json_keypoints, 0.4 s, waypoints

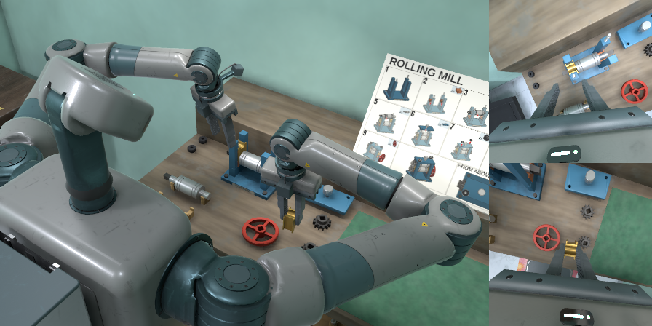R 517 -111 115, 16 1 -99, 11 -99 1, 27. L 642 176 158, 27 -1 -96, -27 -96 -6, 59. Base. Camera -285 -491 1008, 65 42 -64, 55 -84 1
{"right": {"points": [498.4, -111.7, 233.9, 514.9, -87.4, 115.2, 520.0, -133.8, 115.6]}, "left": {"points": [609.2, 177.8, 273.5, 631.7, 138.5, 155.6, 652.6, 214.2, 160.6]}, "base": [0.0, 0.0, 0.000]}

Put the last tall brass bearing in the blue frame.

{"right": {"points": [593.0, -20.8, 288.2, 611.9, -10.3, 169.7, 612.8, -30.2, 169.7]}, "left": {"points": [534.3, 204.9, 231.8, 550.9, 169.7, 110.8, 600.6, 234.9, 127.6]}, "base": [0.0, -0.1, 0.000]}
